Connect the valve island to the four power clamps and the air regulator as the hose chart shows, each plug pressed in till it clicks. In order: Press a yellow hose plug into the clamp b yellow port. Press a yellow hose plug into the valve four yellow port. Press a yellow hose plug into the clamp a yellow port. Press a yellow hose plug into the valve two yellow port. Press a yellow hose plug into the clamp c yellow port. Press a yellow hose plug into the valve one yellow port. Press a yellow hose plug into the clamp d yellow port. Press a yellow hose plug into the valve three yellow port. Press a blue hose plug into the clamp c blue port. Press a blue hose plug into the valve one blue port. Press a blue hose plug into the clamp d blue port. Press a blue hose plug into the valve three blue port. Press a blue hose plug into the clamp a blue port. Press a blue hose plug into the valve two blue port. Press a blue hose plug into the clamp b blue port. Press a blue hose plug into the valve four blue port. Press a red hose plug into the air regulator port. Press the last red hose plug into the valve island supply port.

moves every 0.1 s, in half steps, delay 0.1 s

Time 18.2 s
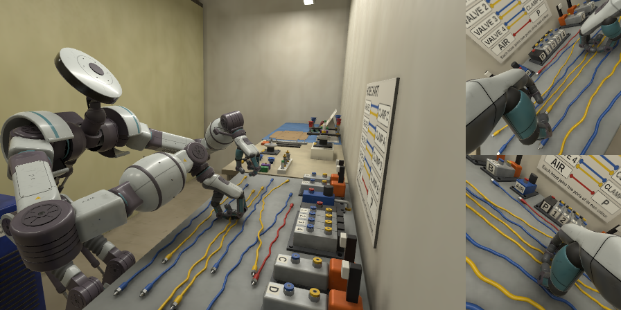C512 R496603474505600499598494479000t524547633i527567636m509554590e400571388 L513583547500600500426500568013t524465633i526419635m508446592e449581656

Rm500500496
Rm500500496
R500496500t501507497i502492496m500500496 L501502498
R500486500t501509496i502491495m500500496 L499502496
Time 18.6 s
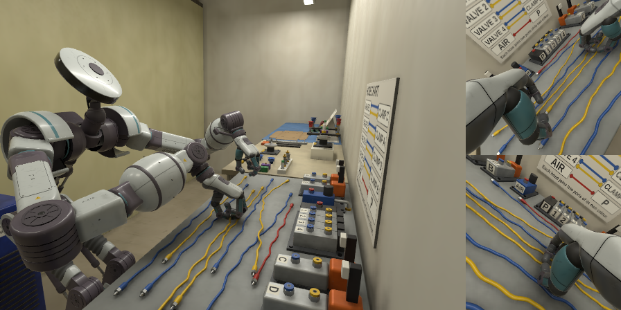C512 R496602474505600499598495479000t524547634i528566636m509554585e400571388 L513583547500600500426500568013t524465633i526419635m508446592e449581656

R500470500m500500496 L498500493
R500452500m500500496 L496500492
R499436502500502500500 L497500491
R501422503502504501500m500501498e520458504 L498500489
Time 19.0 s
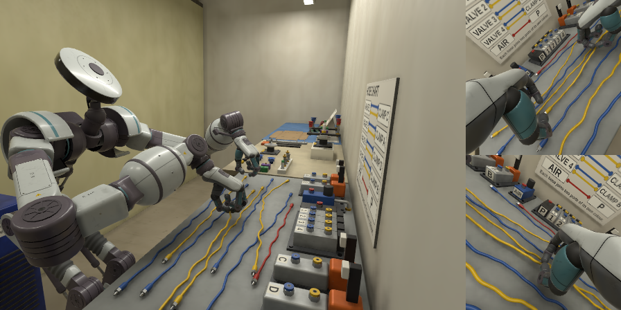C512 R496593474505600499598494479000t524547634i528566636m509554581e402567389 L513583545500600500426500568013t524465633i526419635m508446592e450581655

R501410503501506503500m500501498e523446506 L496500488500502500500
R502400501499506502500m500502498e526444511 L496502488
R501394503498506499500e527444513 L496500488
R501392503500506500500e527442515 L496500486
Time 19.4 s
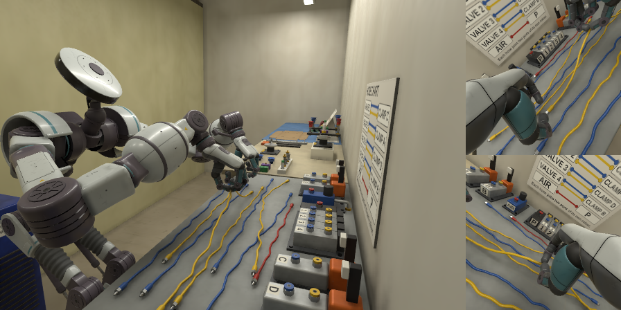C512 R496572474505600499597495474000t524547634i528566636m509556578e407556391 L512583542500600500427500568013t524465633i526419635m508446592e452582653

R501398503499506502500e526444517 L496500486
R499408502499506502500e522446516 L498500489
R499424502e520454517 L497500491
R502436501500504500500e508452507 L497500491
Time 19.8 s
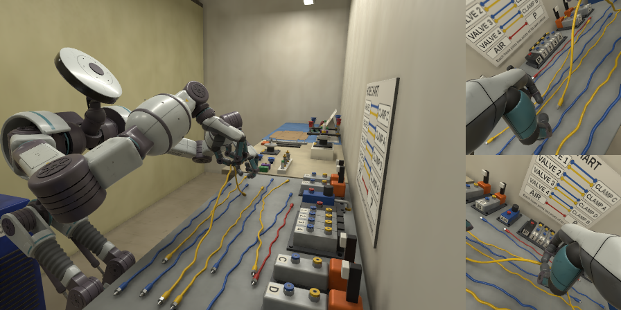C512 R496550475504600499595496470000t524547634i528566636m509556578e412545394 L511583540500600500427500568013t524465633i526419635m508446592e453583651

R502450501e501448503 L498500493
R499464502498502499500e499454502 L497500495
R499480502e499470502
R500492500e498488499 L499500497
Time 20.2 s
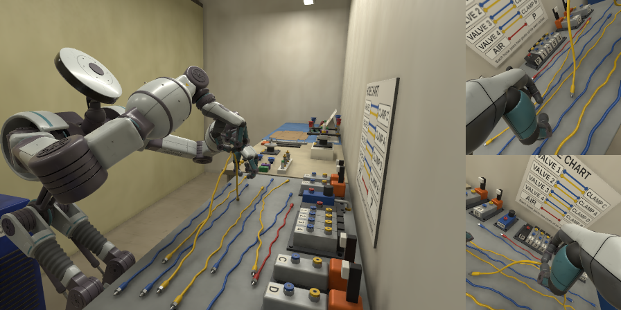C512 R496544475505600498595495469000t524547634i528566636m509556578e412535394 L511583539500600500427500568013t524465633i526419635m508446592e453583650

Re497498497
hold
hold
hold
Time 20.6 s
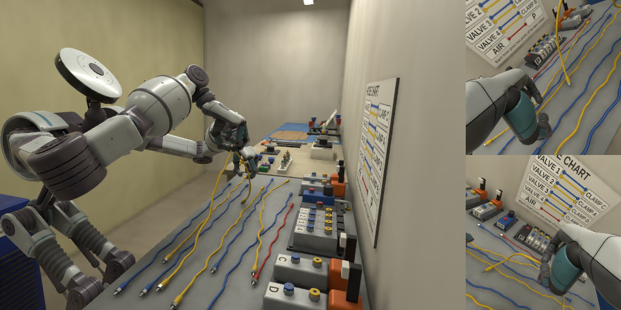C512 R496544475505600498595495469000t524547634i528566636m509556578e412535394 L511583538500600500427500568013t524465633i526419635m508446592e453583650

hold
hold
hold
hold
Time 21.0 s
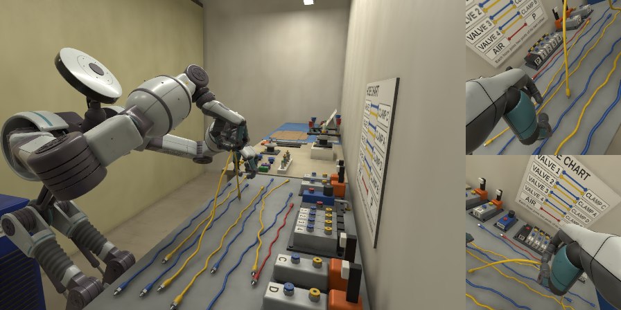C512 R496544475505600498595495469000t524547634i528566636m509556578e412535394 L511583538500600500427500568013t524465633i526419635m508446592e453583650

hold
hold
hold
hold
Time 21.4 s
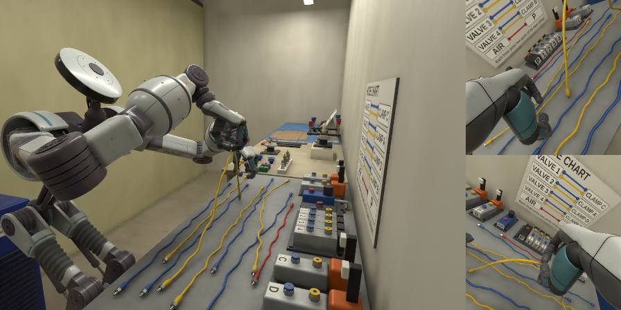C512 R496544475505600498595495469000t524547634i528566636m509556578e412535394 L511583538500600500427500568013t524465633i526419635m508446592e453583650

hold
hold
hold
hold
hold
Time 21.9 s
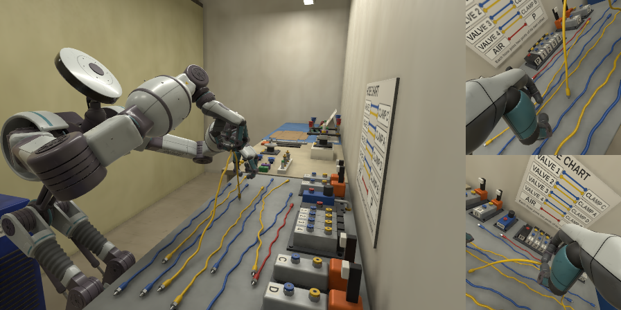C512 R496544475505600498595495469000t524547634i528566636m509556578e412535394 L511583538500600500427500568013t524465633i526419635m508446592e453583650

hold
hold
L498504493500492500500
L497510484502484501500
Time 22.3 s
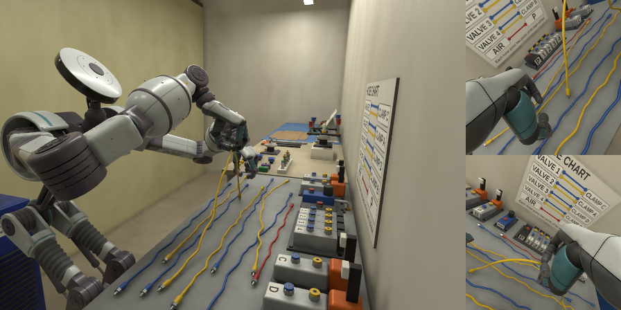C512 R496543475505600498595495469000t524547634i528566636m509556578e412535394 L511584537500600500424500565013t524465633i526419635m508446592e454583649

L494516475502476501500
L492518468502470501500
L493520466502466501500
L491522463502464501500
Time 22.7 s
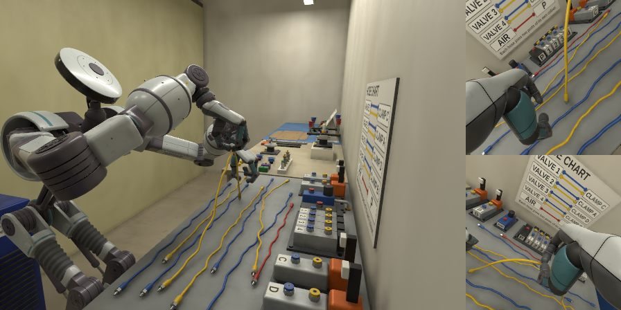C512 R496544475505600498595495469000t524547634i528566636m509556578e412535394 L509588531499600500411499546013t524465633i526418635m508446592e457586642

L491522463502462501500
L491522463503464499500
L490526461503472499500
L490532461502480501500
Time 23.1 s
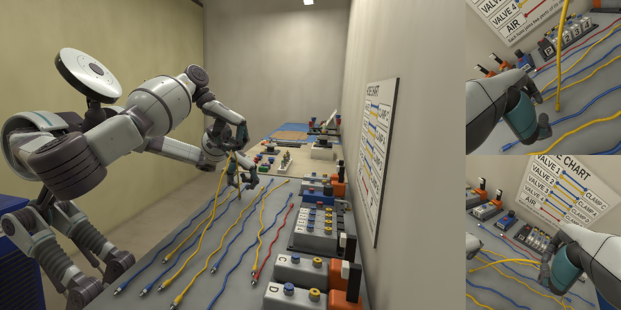C512 R496544475505600498595495469000t524547634i528566636m509556578e412535394 L507593523498600501403498525013t524465633i526418635m508446592e462591631

L493530466502488501500
L495524477
L498512489e502500494
hold
